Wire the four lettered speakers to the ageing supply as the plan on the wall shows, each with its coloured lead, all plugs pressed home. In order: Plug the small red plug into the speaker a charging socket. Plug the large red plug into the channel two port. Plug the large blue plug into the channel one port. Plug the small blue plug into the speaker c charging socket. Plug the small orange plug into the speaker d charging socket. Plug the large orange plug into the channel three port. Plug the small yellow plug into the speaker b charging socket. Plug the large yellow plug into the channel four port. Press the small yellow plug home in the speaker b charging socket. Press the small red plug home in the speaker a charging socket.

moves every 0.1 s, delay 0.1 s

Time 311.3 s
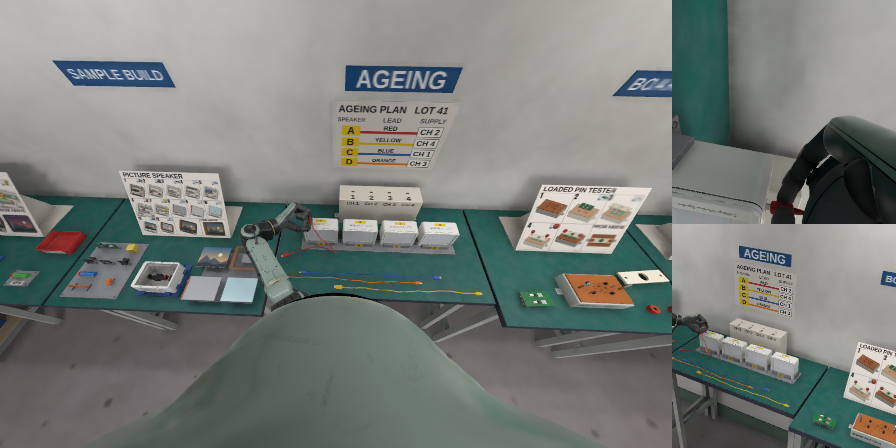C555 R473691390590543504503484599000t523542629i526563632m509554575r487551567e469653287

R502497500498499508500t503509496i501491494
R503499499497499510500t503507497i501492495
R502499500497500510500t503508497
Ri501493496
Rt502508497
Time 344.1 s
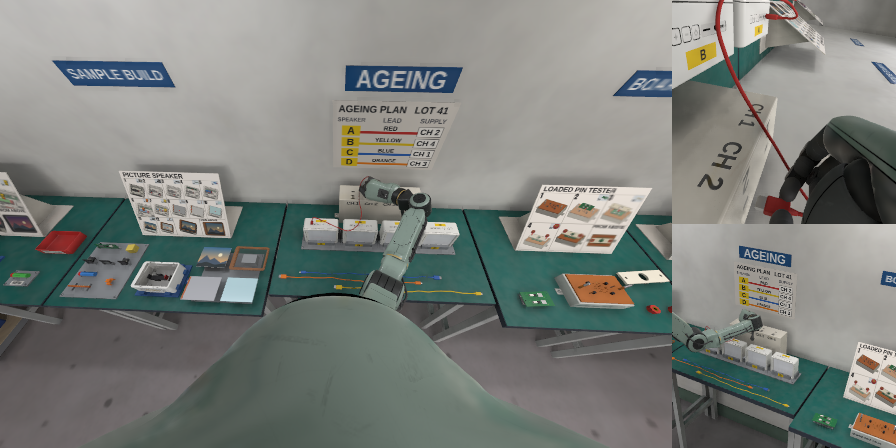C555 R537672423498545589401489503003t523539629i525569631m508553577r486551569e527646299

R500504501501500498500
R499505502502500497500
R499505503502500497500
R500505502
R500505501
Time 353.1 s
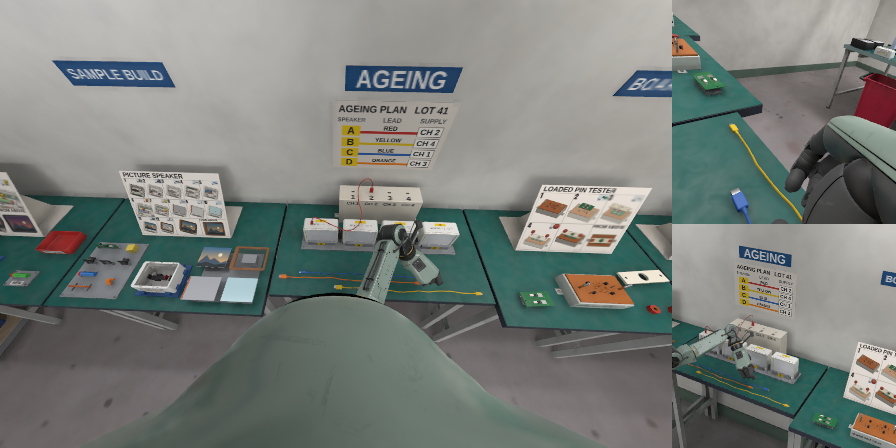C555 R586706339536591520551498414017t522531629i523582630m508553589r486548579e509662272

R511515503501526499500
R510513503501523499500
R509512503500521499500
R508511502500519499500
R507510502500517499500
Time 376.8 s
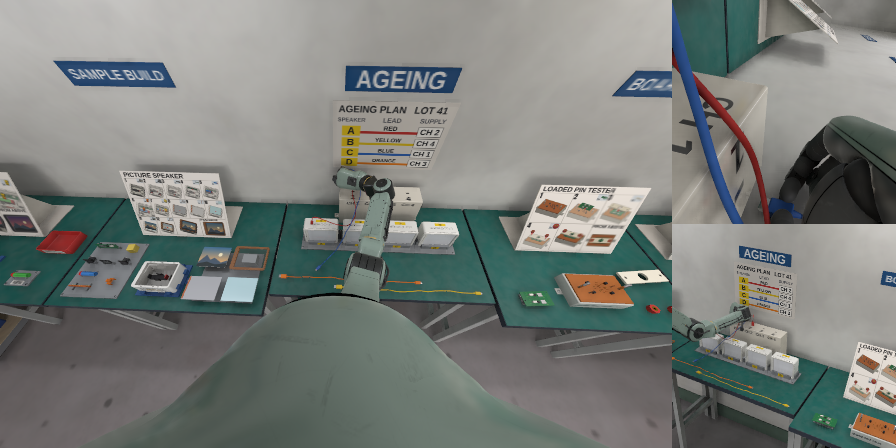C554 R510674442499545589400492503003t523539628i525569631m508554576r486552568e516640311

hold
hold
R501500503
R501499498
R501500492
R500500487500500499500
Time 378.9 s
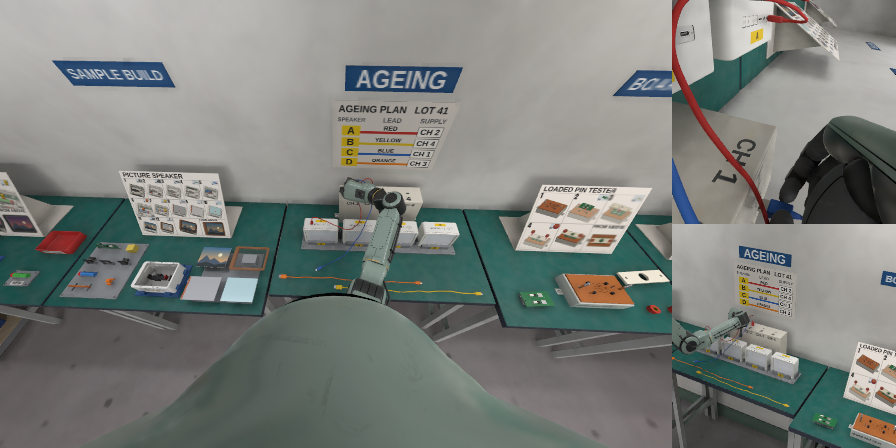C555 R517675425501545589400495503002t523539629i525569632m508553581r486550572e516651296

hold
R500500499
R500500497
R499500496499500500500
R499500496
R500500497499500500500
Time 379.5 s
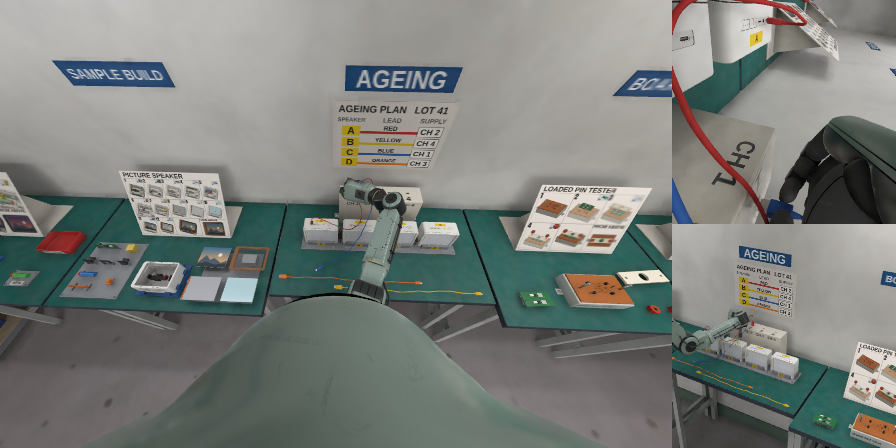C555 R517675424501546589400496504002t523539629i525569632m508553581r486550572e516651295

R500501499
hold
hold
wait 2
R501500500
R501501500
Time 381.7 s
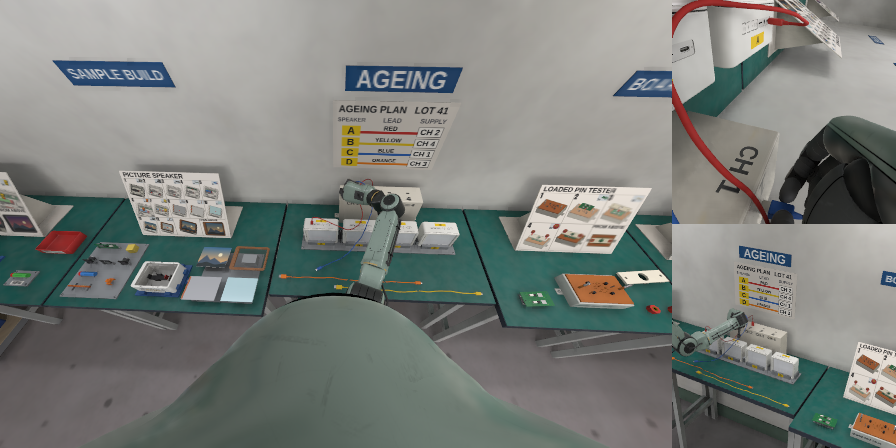C555 R517676424503547588400496506002t522539629i525569632m508553580r486550572e516652294

R500501500i501495498m500500501r500500501
Rt501505498i501495497m500501500r500499500
Rt501506498i501494497r500500499
Rm500501498r500501498
Rt501504498i501495497
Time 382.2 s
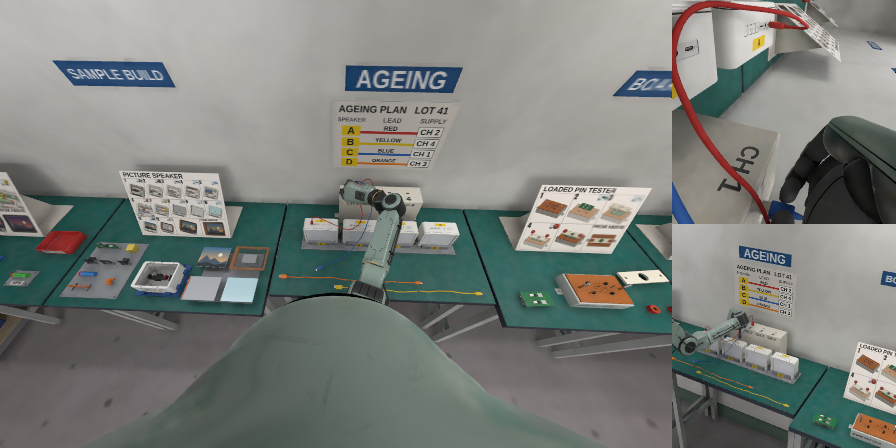C555 R517676423502546589400496504002t522540629i524569632m508553580r486550571e516651294

Rt501505498
R500500500t501506498i501494497
Ri501493497m500500499r500500499
R500499501i501494497m500500498
R500497501t501504498i501496497m500500499
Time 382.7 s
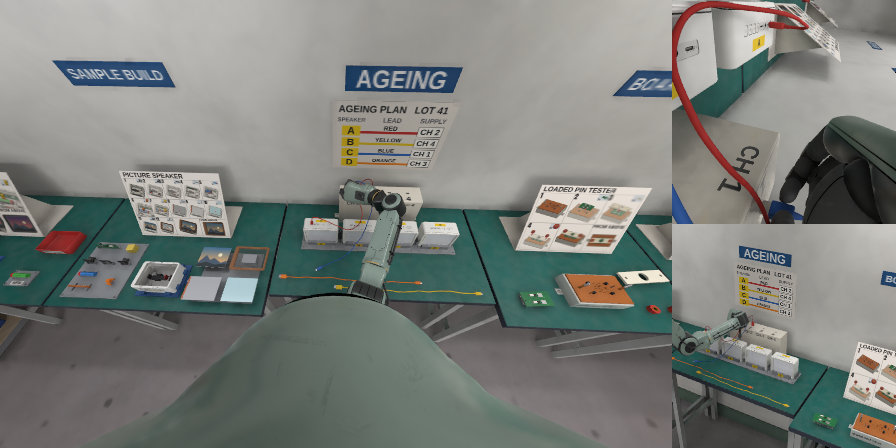C555 R517676423502546589400496504003t522540629i524569632m508554578r486551569e516651294

R499496501501500501500i501496498m500499502r500499501
R498496502501500502500r500499502
R495496504501500502500m500499503r500499503
R492496506501500502500
R490498508
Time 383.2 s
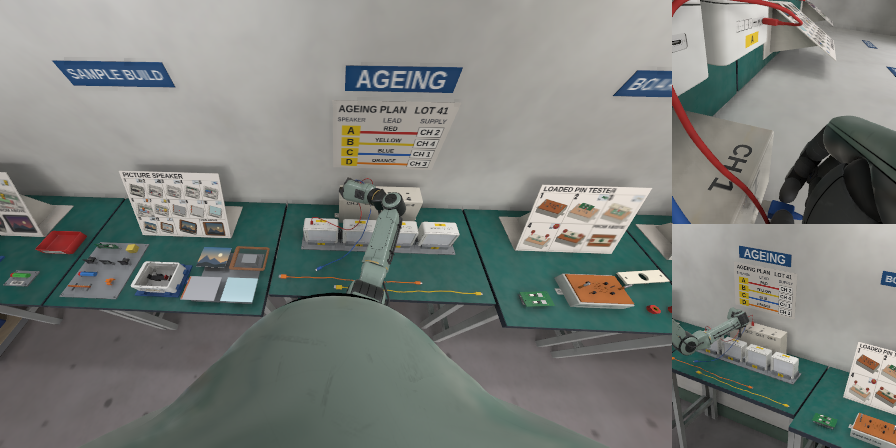C555 R517675424501546589400494504002t522540629i524569632m508553579r487550570e516651295

R489499510501500501500
R491499513
R494499514
R497500516
R499500518
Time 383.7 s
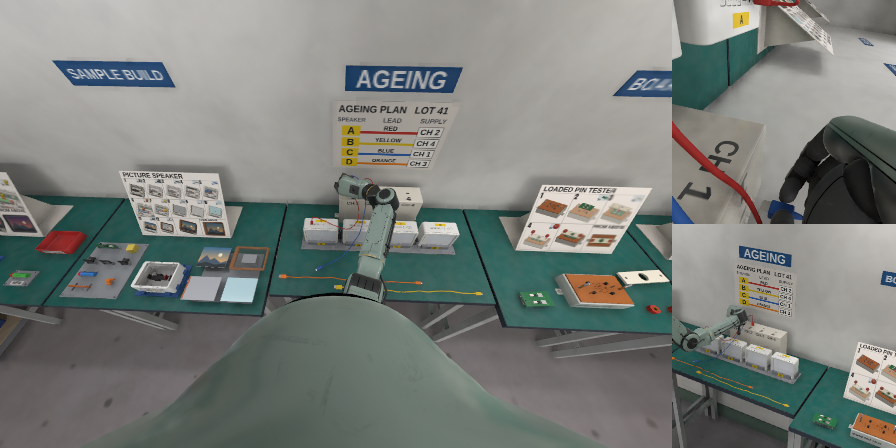C555 R511674431500544590400492504002t522540629i524569632m508553580r487550572e515649300

R499499517
R499499514t501505498i501495497
R499500510t500504498
R500500506
R500500504
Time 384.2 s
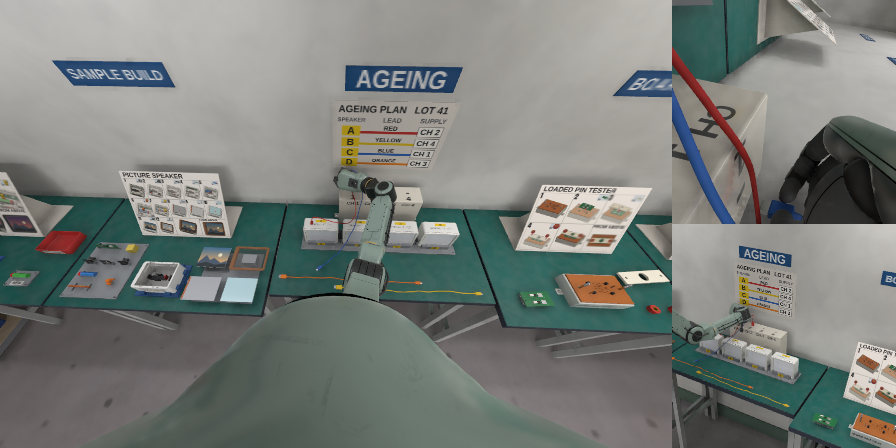C555 R511674439500544590400491504002t522540629i525569632m508553580r487550572e516643307

R500500504m500500501
R500500504
R500499504
R500500505t500506498m500500499
R500500506i500495498m500501498r500500499
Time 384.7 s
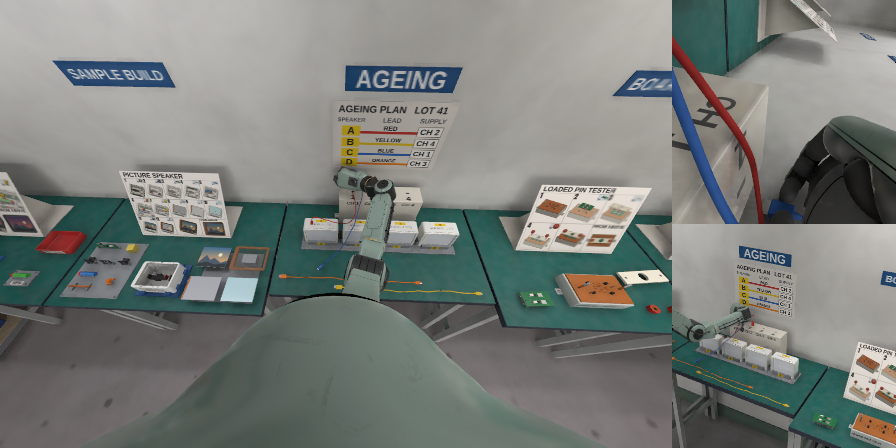C555 R511674441500545590400492504002t522539629i525568631m508553581r487550572e516641309

R500499506t500507498i500494498m500501497r500501498
R500499507i501493497m500501497r500501497
Rt500508498m500500497r500501497
Rm500500498
hold
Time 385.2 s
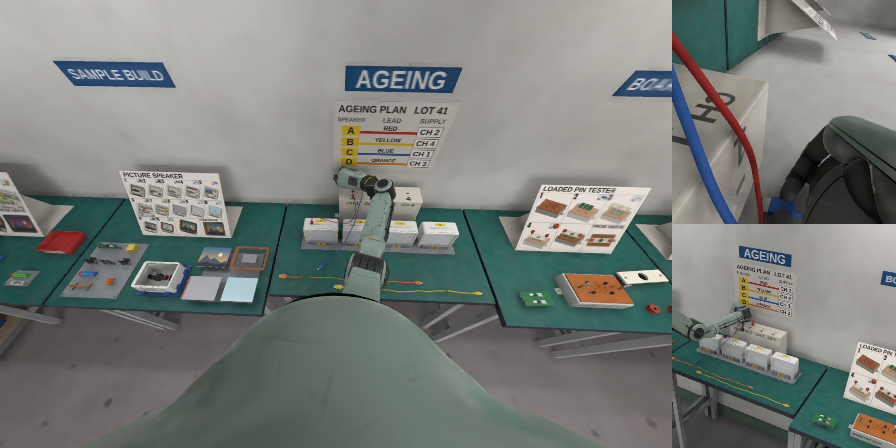C555 R511674442500545590400492504003t523539628i524569631m508554577r486551569e517640311

hold
R500501501
hold
hold
hold
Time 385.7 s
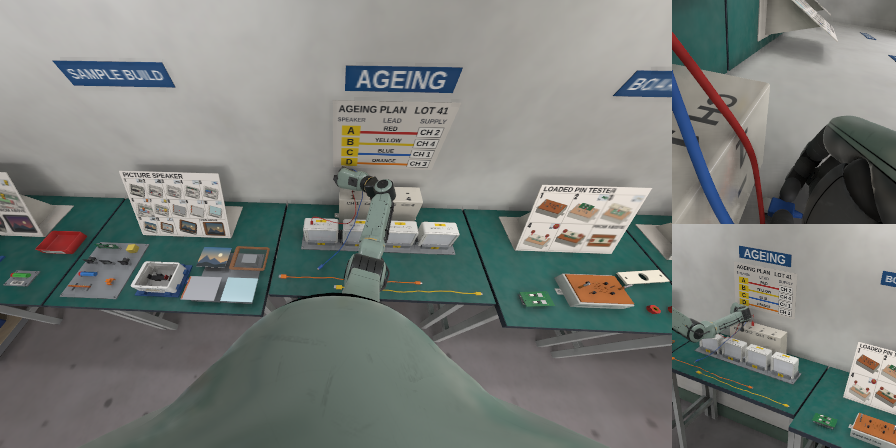C555 R511674441500544590400492504003t523539629i524569631m508554576r486551568e517641310

R500500500
hold
hold
R500500501
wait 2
Rt500505498i500496497m500499505r500498505
Rt500503499i500500499m500500507r500499506
Rt500502499i500502499m500498510r500497509
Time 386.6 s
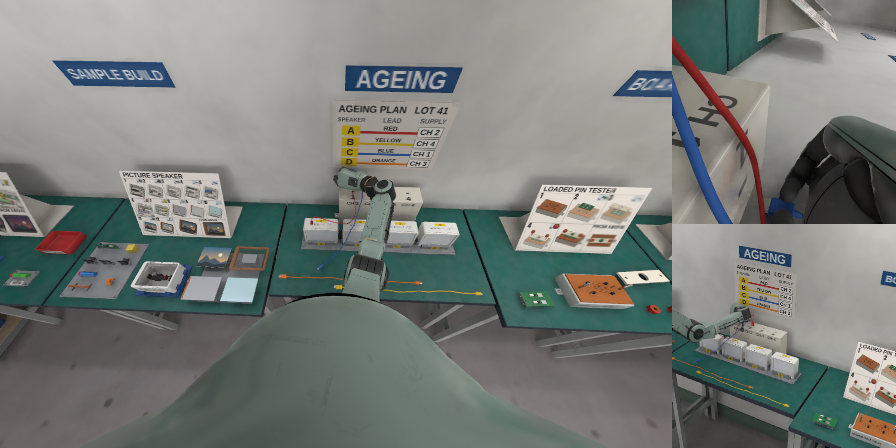C555 R511674441500544590400492504002t522540629i524569631m508553577r487551569e516641309

Rt500502500m499499509r500499508
Rt500502500m499499505
Rt500502500m500501502
Rm500501501
Rt499502500
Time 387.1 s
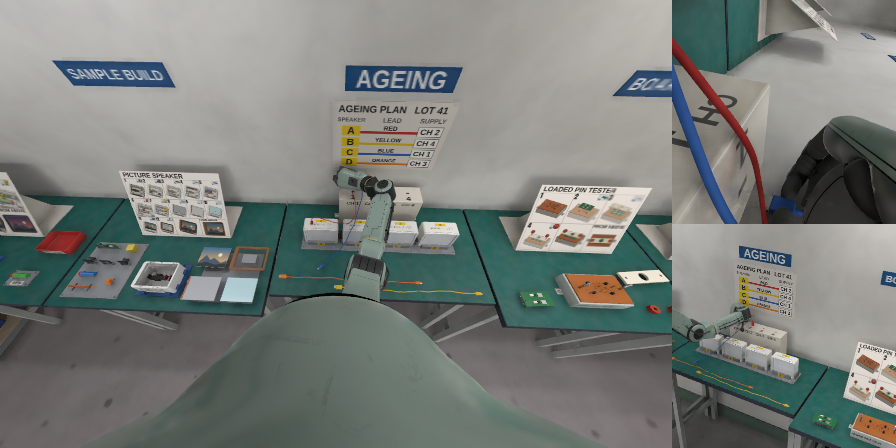C555 R511674441500544590400492504001t523541629i524572631m508552589r487549580e516641309

Ri500498499
hold
R500500503t500502499i500497499
R500499506t501504498i501495498m500500497r500500497
R500498506t501505497i501494497m500500496r500500496
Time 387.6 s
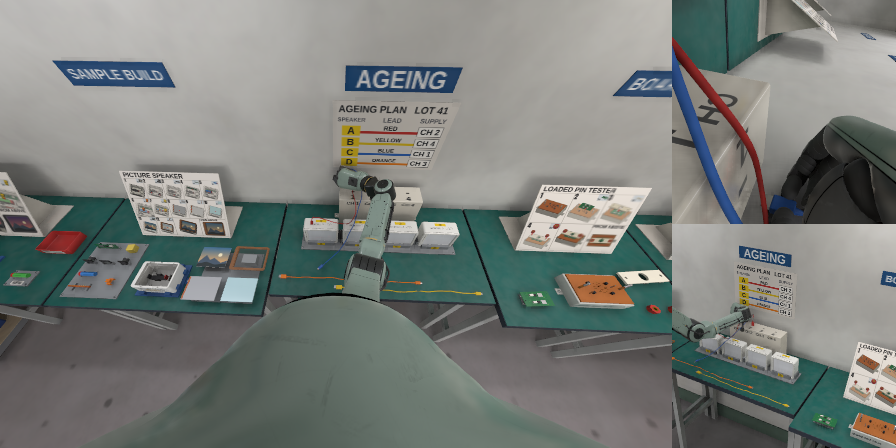C555 R511674441500544590400492504001t522542629i524572631m508552589r487549580e517641310

hold
R500499505m500500496r500500497
Rm500500496r500500497
hold
Rm500500496r500501497
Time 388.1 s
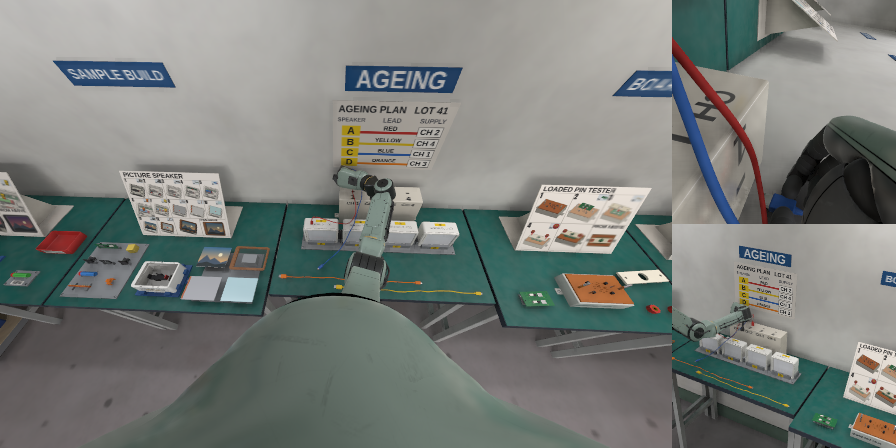C555 R511674442500545590400492504002t523541628i524572630m508553583r487549574e517640311

R500499503
R501499502m500500496r500501497
R501500500
R500500496m500501497r500501497
R500500492500500499500
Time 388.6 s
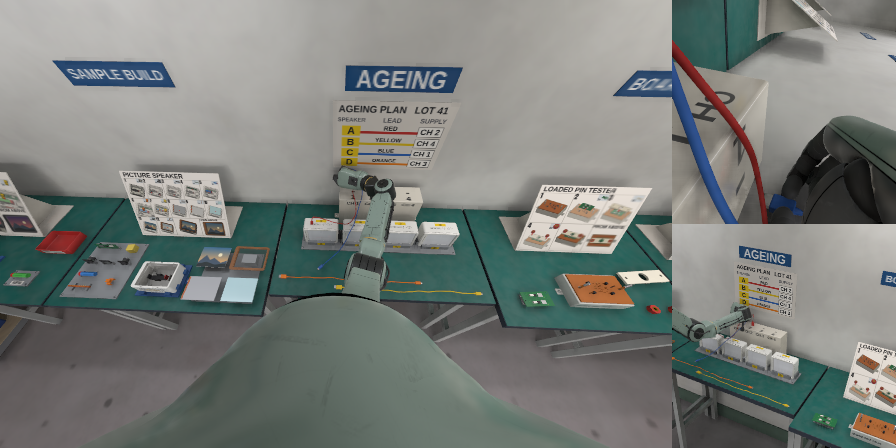C555 R511674441500544590400492504002t523541628i524572630m508553578r487550570e517641310

R499501487500500498500t500504499i501496499r500501498
R499501483500500498500t500502500i501498500m500500501r500501500
R499501481500500498500m500500503r500500502
R499501481500499497500i500497499m500500504r500499503
R499502482500499497500t500503499
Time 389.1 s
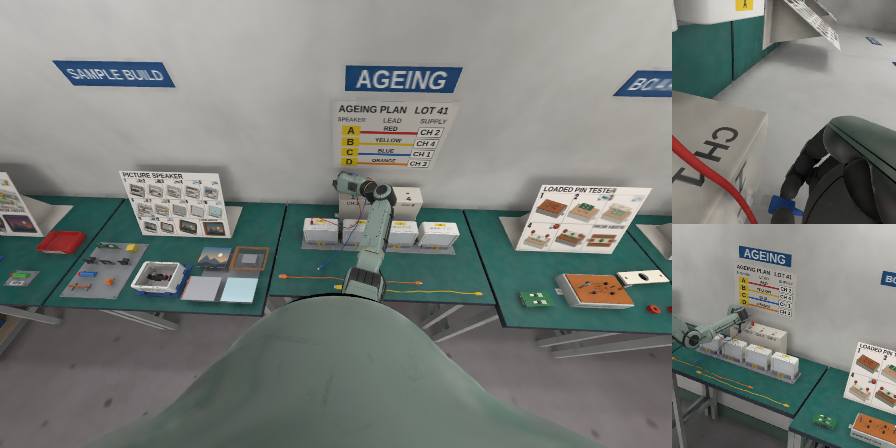C555 R510674433501544590400495504002t523541629i525572631m508553578r486551569e515647302

R501502484500500497500i500497498
R503502486
R506502489m500499501r500500501
R509502494
R510502497
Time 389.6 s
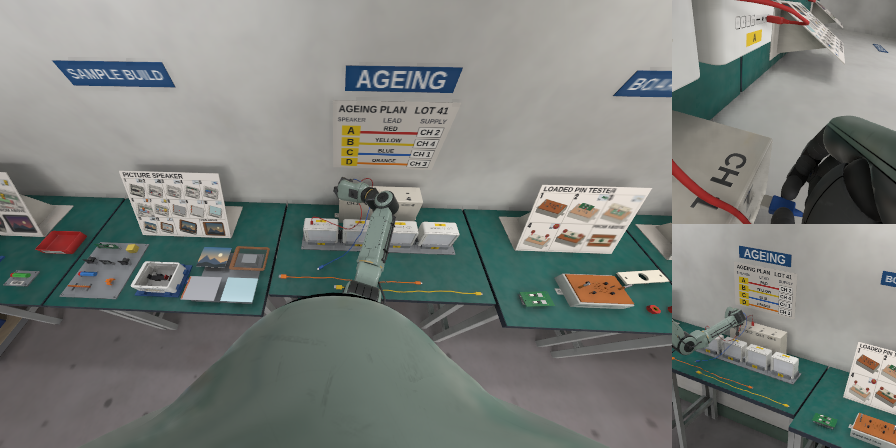C555 R512675425503544590400499504002t523541629i524572631m508553581r487550571e514652295

R511501499
R510500500
R507500500
R504500500
hold
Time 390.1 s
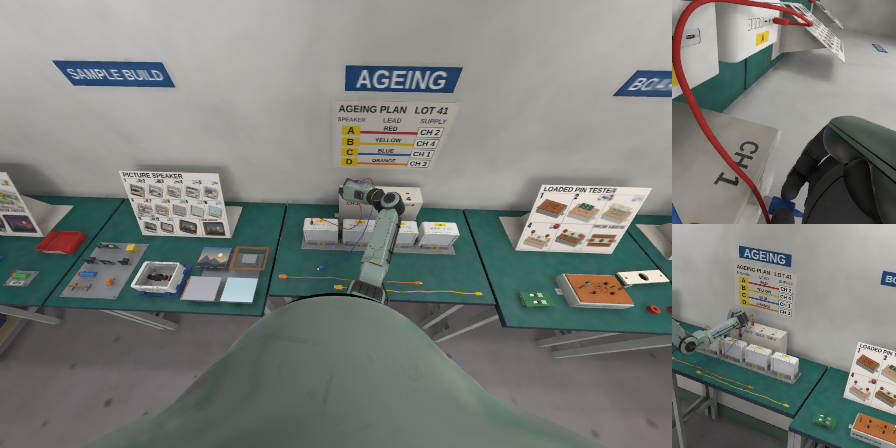C555 R517676425502544590400499503001t523541629i524572631m508552581r486550572e516651295

hold
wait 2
R501499500500497499500
R502499499499493499500
R502500499499491499500
R502501500500491499500
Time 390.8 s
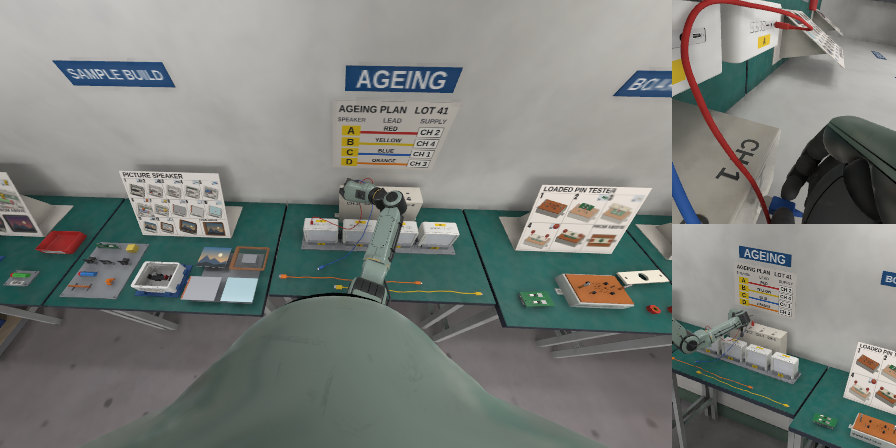C555 R518675425498545589400500498001t523541629i524572630m508552581r486550572e517650297

R502500500500492499500
R502499499499493499500
R501499499499496499500
hold
hold
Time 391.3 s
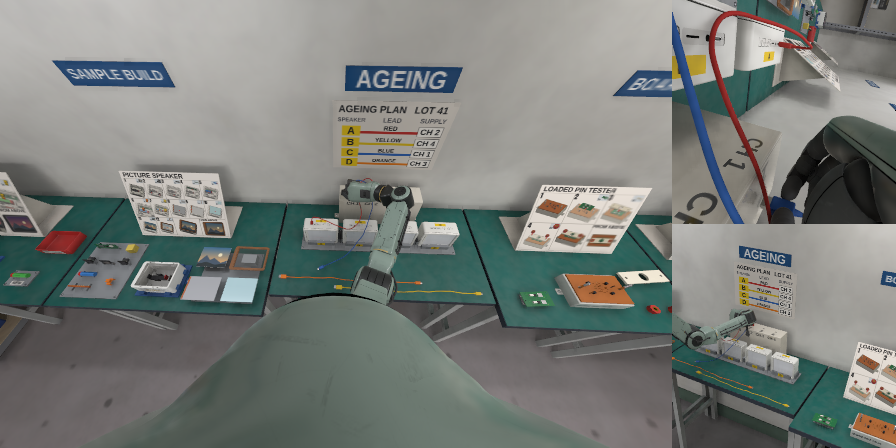C555 R518675424487545588401501485001t523541629i524572630m508552581r486550572e521645302

hold
hold
R499500501
hold
R499501500
hold
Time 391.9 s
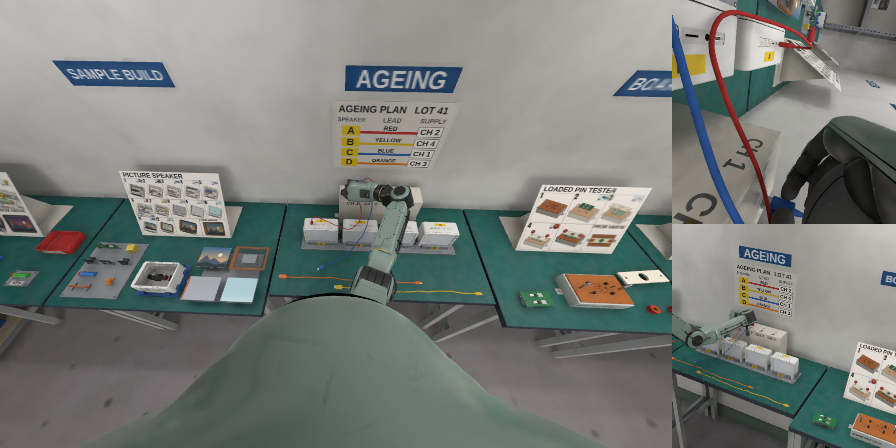C555 R518675424487546588401501485001t523541629i524572631m508552581r486550572e521645302

R500501500
R500501500
R500501500
R500502500
hold
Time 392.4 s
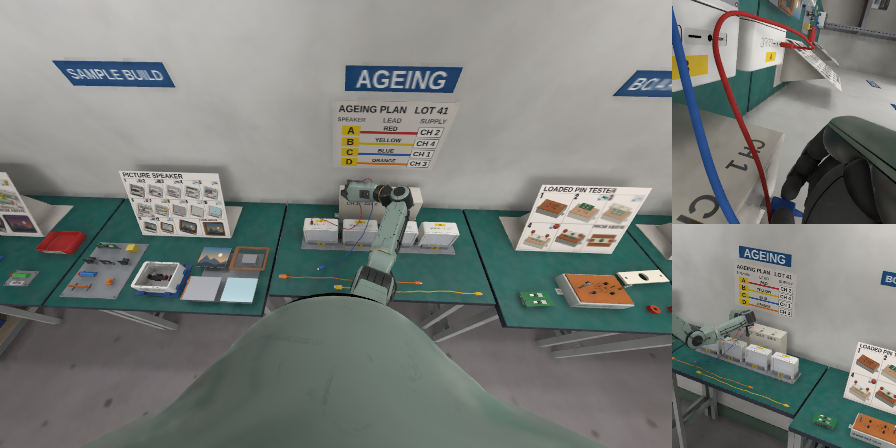C555 R518676424487546588401502485001t523541629i524572630m508552581r486550572e521645302

R500500500
hold
hold
hold
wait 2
R500500500500498500500
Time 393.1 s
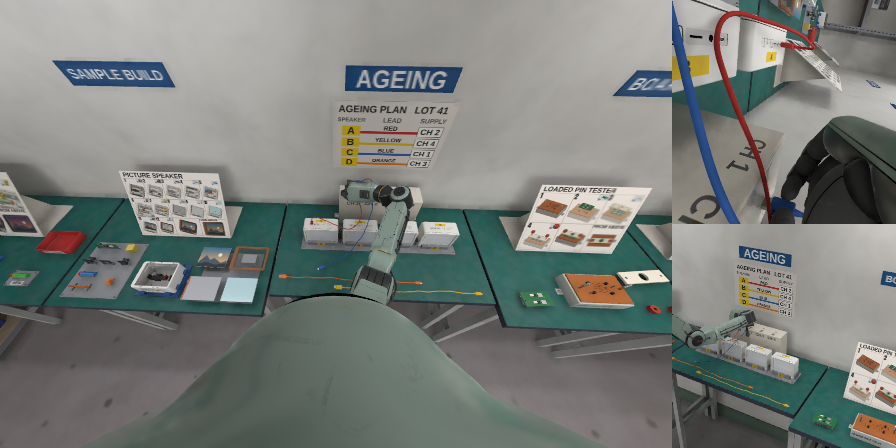C555 R518676424487546588401501485001t522541629i524572630m508552581r486550572e521645302

R500501500500496500500
R500501500500496500500
R500501500500497500500
R500501500500501500500
R499501500500505500500
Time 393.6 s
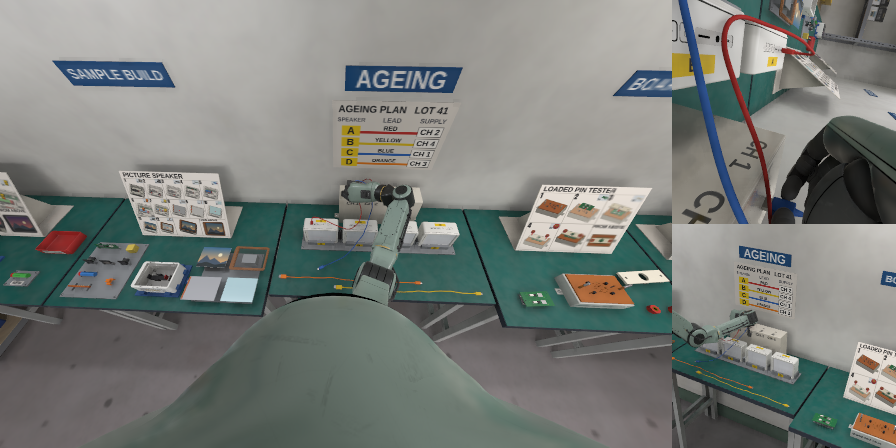C555 R517677424483545587402502480001t522541629i524572630m508552581r486550572e522643304

R498501500500508500500
R498500500500507500500
R499500500500501500500
R500501500500496500500m500500499
R501500500500496500500
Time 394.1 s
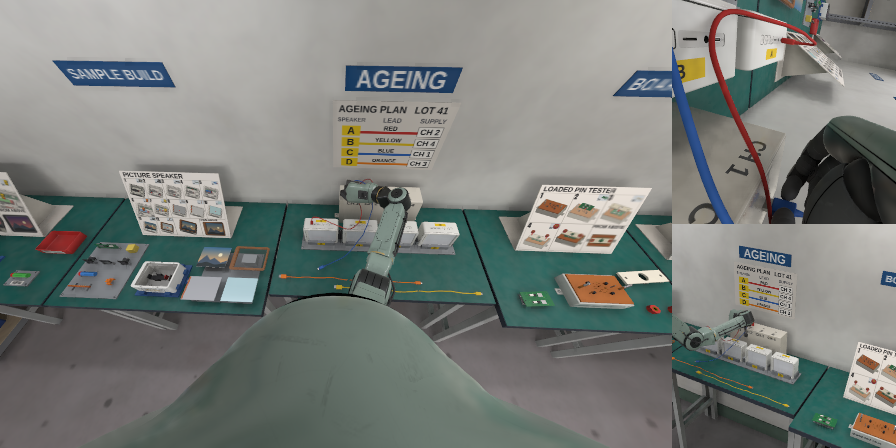C555 R517677425490546588401502488001t522541629i524572630m508552581r486550572e520647301

R500500500m500501500
Rm500500501
hold
hold
hold
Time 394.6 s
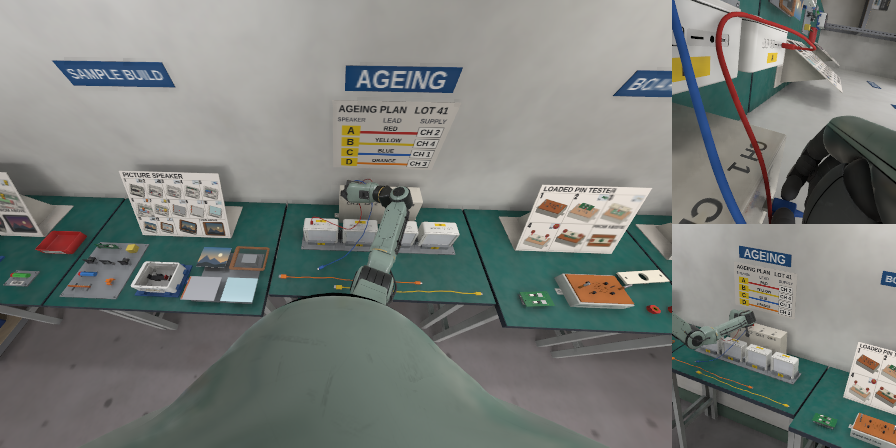C555 R517677424487546588401502485001t522541629i524571630m508553581r486550572e521645302

R501500500
hold
R501500500500497500500
R502500500500493500500
R502501500500494500500
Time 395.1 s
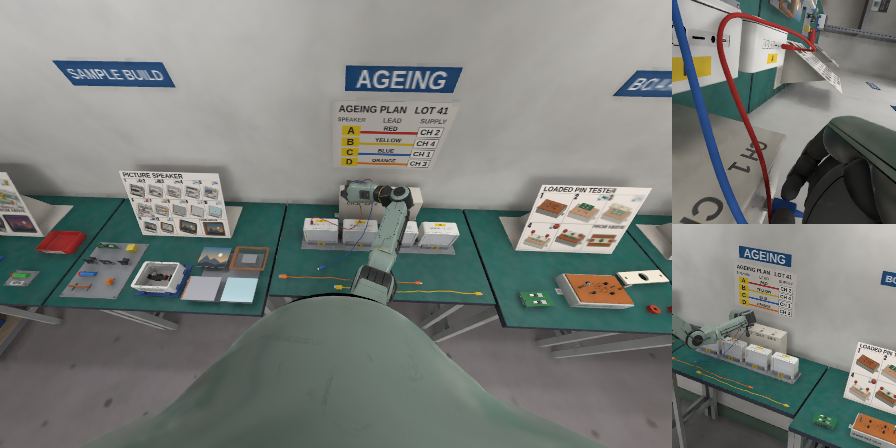C555 R517677424486546588401502483001t522542629i524571630m508552581r486550572e522644303

R501501500500497500500
R500501500500503500500
R499501500500508500500
R498501499500511500500
R498501500500510500500t500504499m500500499
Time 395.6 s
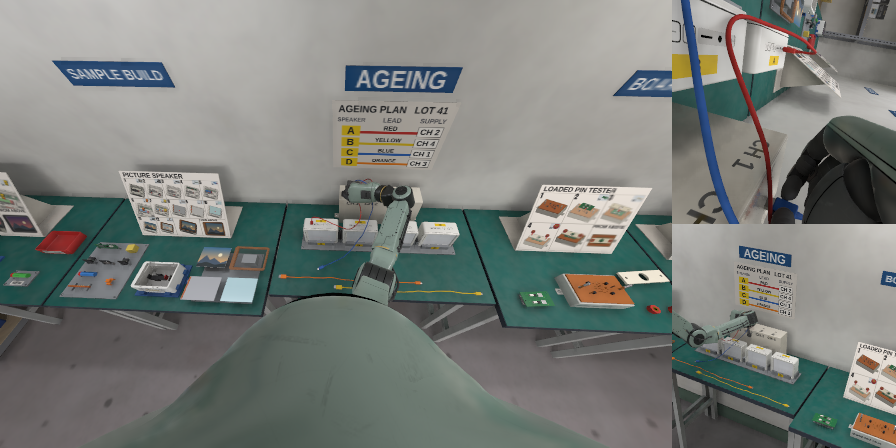C555 R518677424486546588401502483001t522542629i524572630m508552581r486550572e522644303

R499501500500504500500t501504498i501496498m500501498r500500499
R500500500501498500500i501497499r500500498
R501501500500495500500t500503499r500500499
R501501500500495500500i500497499m500500501
R501501500500497500500t500502499r500500501
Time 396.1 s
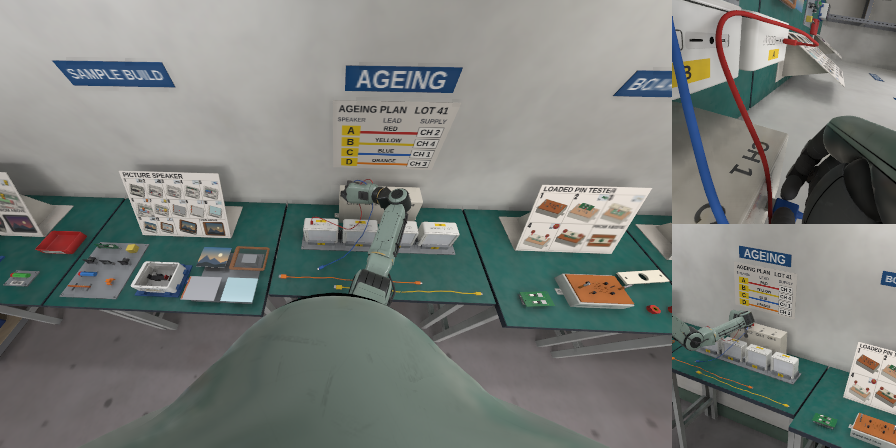C555 R518677424490546588401502488001t522542629i525572631m508553579r487550570e520646301

R500500500
hold
Rm500500501r500500501
hold
hold
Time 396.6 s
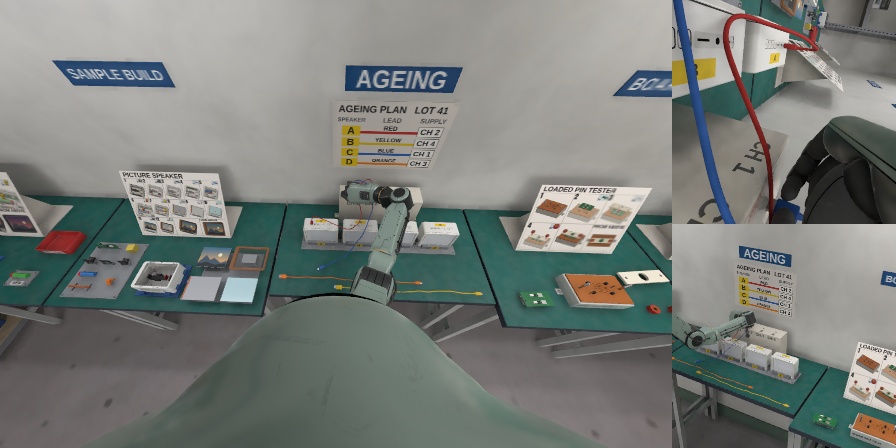C555 R518678424488546588401502485002t522541629i524571631m508553580r486550571e521645302

Rt501505498i501496498
Rt501506498i501495498m500500497r500500498
Rr500501497
R500500500500499500500m500500497
R500501500500497500500t501506497m500501497r500501497
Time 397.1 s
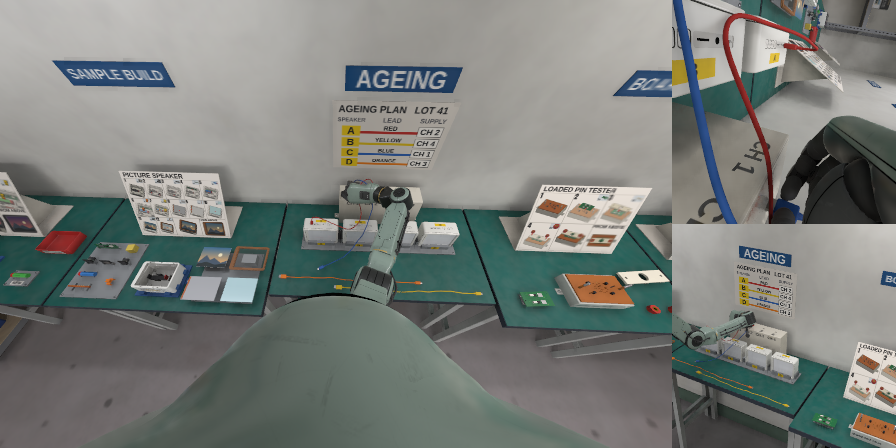C555 R518678424487546588401502485001t522542629i524571631m508553578r486551570e521645302

R500501500500496500500i501494497
R500502500500495500500
R501502500500496500500
R500502500500502500500t501507497i501493497
R499502500500507500500t501508496i501492496
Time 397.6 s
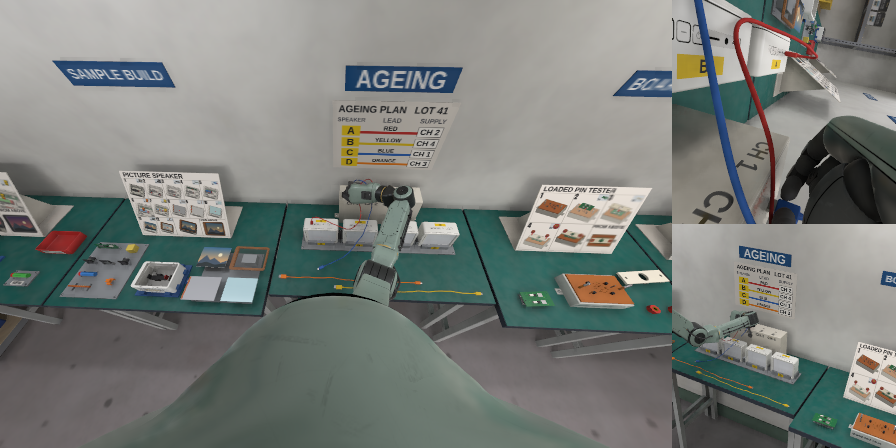C555 R518678424482545587402502479002t522542629i524571631m508554576r486552567e523643305

R499501500500510500500t502510496i502491496
R499501500500509500500t502511495i502490495
R500501500500502500500t502512494i502489494
R501501500500495500500t502512494i502488494
R501501501500494500500t502511495i502489495
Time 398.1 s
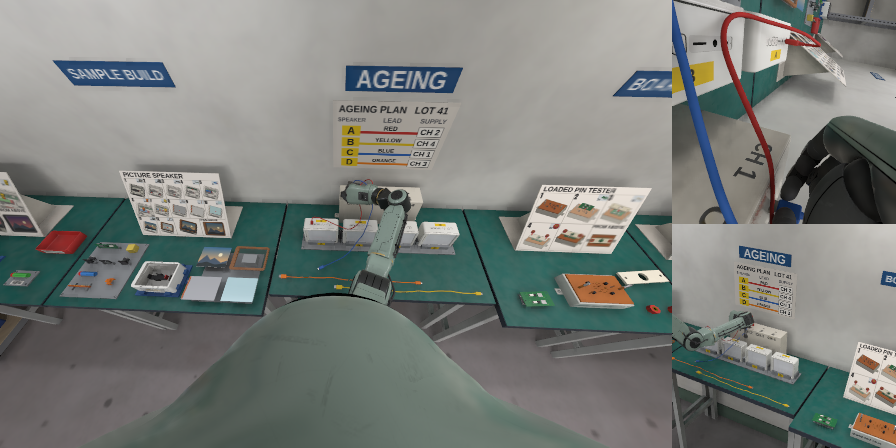C555 R518678424490545589401502488001t521542629i524571631m508554576r486552567e520647300

Rt502507497i502493497
Rt502508496i502491496
Rt502509496i502490495
Rt502511495i501489494
Rt502512494i501488493
